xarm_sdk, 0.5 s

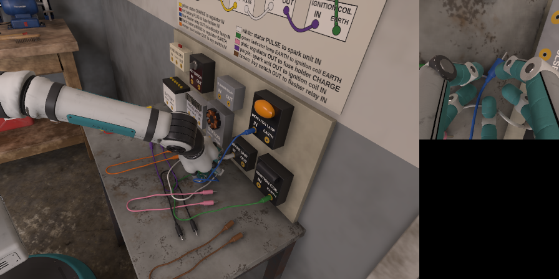R 639 -315 33, 56 17 -81, 59 -77 24, 32, tips 0 -24 147, 23 -7 147, 14 19 147, -15 20 147, -22 -7 147. Base. Camera 216 -711 553, 59 55 -59, 71 -70 5
arm.set_servo_cartesian([639.4, -314.8, 32.8, 163.4, -31.9, 46.5])
arm.set_gripper_position(174)
arm.move_thumb(0.0, -24.0, 146.7)
arm.move_index(23.0, -7.0, 146.7)
arm.move_middle(14.0, 19.0, 147.0)
arm.move_ring(-14.6, 20.1, 147.0)
arm.move_little(-22.2, -7.1, 146.7)
base.move(0.0, 0.0, 0.0)

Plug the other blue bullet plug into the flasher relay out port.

arm.set_servo_cartesian([643.4, -313.5, 31.0, 170.7, -22.4, 45.4])
arm.move_thumb(0.0, -24.5, 146.7)
arm.move_index(23.1, -6.9, 146.7)
arm.move_middle(13.4, 18.3, 147.1)
arm.move_ring(-13.6, 20.2, 147.0)
arm.move_little(-21.6, -7.1, 146.7)
base.move(0.1, 0.0, 0.0)
